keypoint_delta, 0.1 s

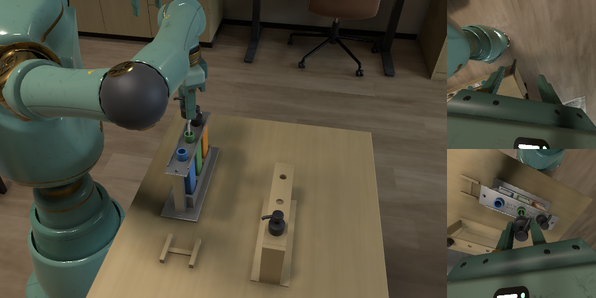R -82 547 767, -1 100 0, -41 0 91, 31. L -223 483 1184, -9 99 9, 71 0 70, 68. Base. Camera 776, 0 66 75, 100 0 0

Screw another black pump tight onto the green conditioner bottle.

R499527500497500509504500490 L500500500 B500500500
